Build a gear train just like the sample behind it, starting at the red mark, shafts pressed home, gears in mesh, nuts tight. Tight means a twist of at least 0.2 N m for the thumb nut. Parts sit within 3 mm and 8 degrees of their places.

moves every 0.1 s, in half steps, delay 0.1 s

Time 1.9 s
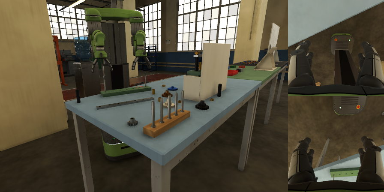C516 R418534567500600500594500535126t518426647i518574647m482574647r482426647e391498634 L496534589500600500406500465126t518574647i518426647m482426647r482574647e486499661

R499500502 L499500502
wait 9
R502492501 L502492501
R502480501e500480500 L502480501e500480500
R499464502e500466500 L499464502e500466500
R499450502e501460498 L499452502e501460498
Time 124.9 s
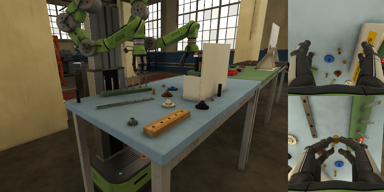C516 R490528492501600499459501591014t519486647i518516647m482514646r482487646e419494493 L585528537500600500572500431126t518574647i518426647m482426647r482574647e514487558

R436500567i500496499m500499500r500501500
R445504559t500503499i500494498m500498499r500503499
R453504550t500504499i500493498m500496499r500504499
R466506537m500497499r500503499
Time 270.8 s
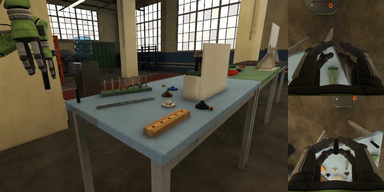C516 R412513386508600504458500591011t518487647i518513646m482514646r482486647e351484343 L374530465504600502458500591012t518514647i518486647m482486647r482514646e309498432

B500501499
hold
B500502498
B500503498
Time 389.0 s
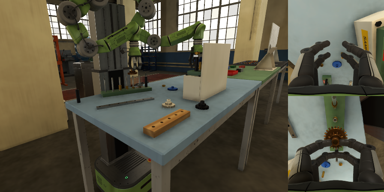C516 R487531512500600500460500592012t518486631i518514630m482504630r482494629e426494473 L596529539500600500539500408030t518523647i518477647m482477647r482523647e521484551

R500500500
hold
hold
R497502500
R497508500
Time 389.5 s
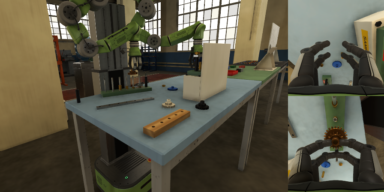C516 R487531511499600500460500592012t518486631i518514630m482504630r482494629e426494473 L596529539500600500539500408030t518523647i518477647m482477647r482523647e521484551

R497508500
R497506500
R497506500
R497504500
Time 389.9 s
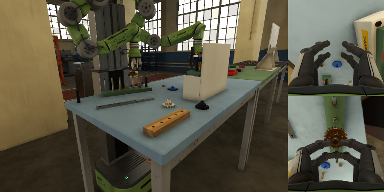C516 R487533512500600500460500592012t518486631i518514630m482504630r482494629e426496473 L596529539500600500539500408030t518523647i518477647m482477647r482523647e521484551

R497504500
R500504500
R500504500
R499504502
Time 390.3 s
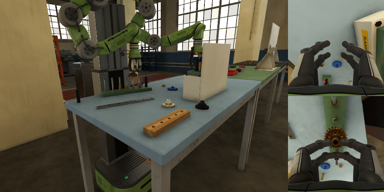C516 R487534511499600500460500592012t518486631i518514630m482504630r482494629e425497473 L595529539500600500539500408030t518523647i518477647m482477647r482523647e521484551

R499506502
R499508502
R497506500
hold
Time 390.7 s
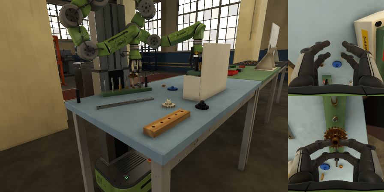C516 R487536512499600500460500592012t518486631i518514631m482504630r482494629e425498473 L596529539500600500539500408030t518523647i518477647m482477647r482523647e521484551

hold
R500504500
R499512502
R497514500
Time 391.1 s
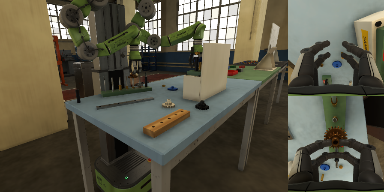C516 R487538512499600500460500592012t518486631i518514631m482504630r482494629e425499473 L595529539500600500539500408030t518523647i518477647m482477647r482523647e521484551

R497514500
R499512502
R497512500
R497512500
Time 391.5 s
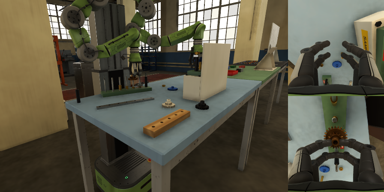C516 R487540512500600500460500592012t518486631i518514631m482504629r482494629e425501473 L595529539500600500539501408030t518523647i518477647m482477647r482523647e521484551

R497514500500500500500
R498518499
R500524500
R500528500
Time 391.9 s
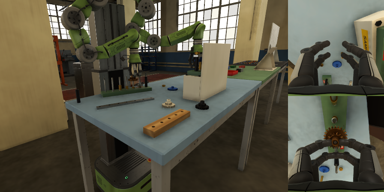C516 R487542512501600501460500592012t518486631i518514631m482504629r482494629e424502472 L595529539500600500539500408030t518523647i518477647m482477647r482523647e521484551

R500524500
R498520499e498516499
R500518500
R499514502
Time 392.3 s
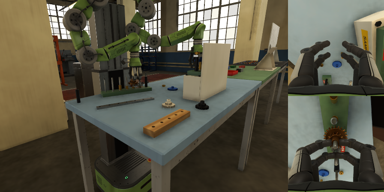C516 R487548512500600500460500592012t518486631i518514631m482504629r482494629e424505472 L595529539500600500539500408030t518523647i518477647m482477647r482523647e521485551

R499510502
R500510500
R500510500
R499508502
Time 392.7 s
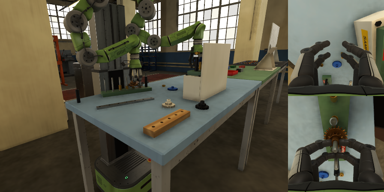C516 R487550512500600500460500592012t518486631i518513631m482504629r482494629e424506472 L595529539500600500539500408030t518523647i518477647m482477647r482523647e521484551

R499508502
hold
hold
Ri499482489r500516490
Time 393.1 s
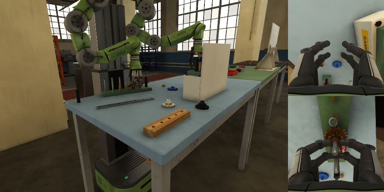C516 R487551512500600500460500592012t518486631i518513631m482504629r482494629e424506472 L595529539500600500539500408030t518523647i518477647m482477647r482523647e521484551

Ri499482489
R500502500t500510494i499486493m500487493r500513493
Rt500503498i500495498m500495498r500505498
Rt500499500i500501500m500500501r500500501
Rt500498500m500501500r500499500
Rt500498499i500502499m500502499r500498499
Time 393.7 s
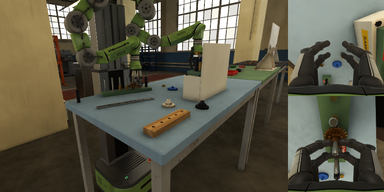C516 R487551512500600500460500592016t518484631i518515631m482505629r482494629e424506472 L595529539500600500539500408030t518523647i518477647m482477647r482523647e521484551

Rt500498499i500502499m500503499r500497499
Rt500495500i500505499m500508500r500491500
Rt500494500i500508500m500517501r500486501
Rt500497500i500506500m500518501r500489502
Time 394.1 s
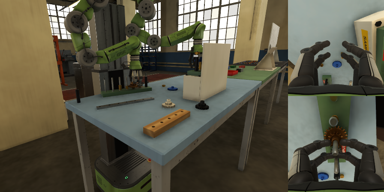C516 R487551512500600500460500592024t518479631i518519630m482512629r482486629e424506472 L595529539500600500539500408030t518523647i518477647m482477647r482523647e521484551

R497500500i500502500m500510501
Rm500503501r500497501
hold
R497498500i500499500m500498500
R497488500m500499500
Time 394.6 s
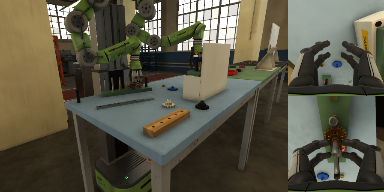C516 R487551512500600500460500592027t518479630i518522630m482522630r482479630e424506472 L595529539500600500539500408030t518523647i518477647m482477647r482523647e521484551

R498476499
R500464500
R500456500
R500450500
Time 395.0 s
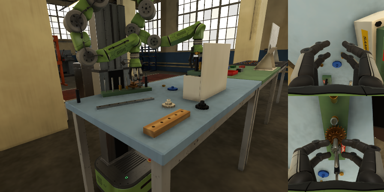C516 R487544512500600500460500592026t518479630i518521630m482521630r482479630e425504472 L596529539500600500539500408030t518523647i518477647m482477647r482523647e521484551

R499450502
R499458502
R500468500
R498480499
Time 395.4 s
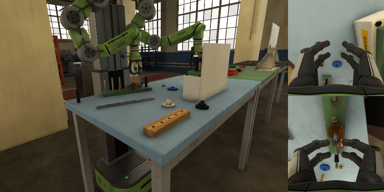C516 R487535512500600500460500592026t518479630i518521630m482521630r482479630e426499473 L595529539500600500539500408030t518523647i518477647m482477647r482523647e521484551

hold
hold
hold
R507500488500504500500
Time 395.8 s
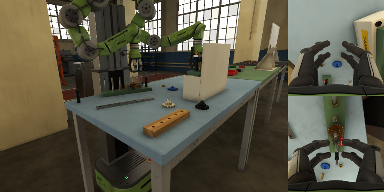C516 R487534511500600500460500592026t518479630i518521630m482521630r482479630e426498473 L595529539500600500539500408030t518523647i518477647m482477647r482523647e521484551

R517498473500508500500
R526494457500510500500
R533492445498514499500
R542494432498518499500
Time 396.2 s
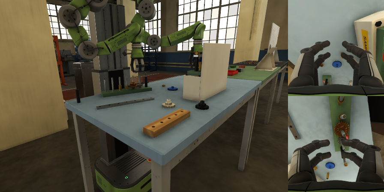C516 R493533503499600501467499594026t518479630i518521630m482521630r482479630e425497477 L595529539500600500539500408030t518523647i518477647m482477647r482523647e521484551

R550494422498522499500
R551496421498526499500
R547498425498530499500e531494518 Le500502500
R542502429498534499500
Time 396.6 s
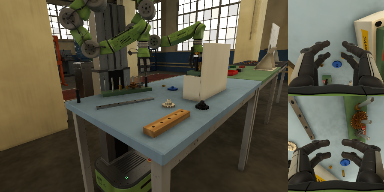C516 R504533486499600501486499599026t518479630i518521630m482521630r482479630e431495482 L595529539500600500539500408030t518523647i518477647m482477647r482523647e521485551

R540504432498536499500
R540504432498536499500
R540504432497536498500
R538506434497538498500
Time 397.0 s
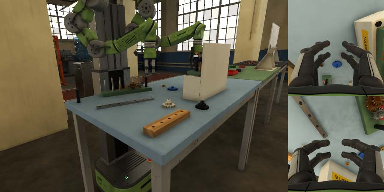C516 R514534470500600501516499599026t518479630i518521630m482521630r482479630e441496483 L596529539500600500539500408030t518523647i518477647m482477647r482523647e521485551

R537508436498538499500
R539506437498536499500
R539506437498536499500
R539506437498536499500
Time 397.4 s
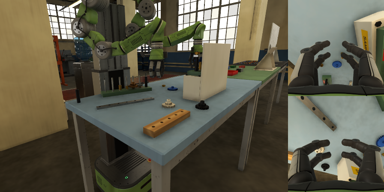C516 R521536458500600501539499592026t518479630i518521630m482521630r482479630e452498479 L596529539500600500539500408030t518523647i518477647m482477647r482523647e521485551

R539504437498536499500
R542504436498538499500
R545508436498536499500
R553512435498524499500
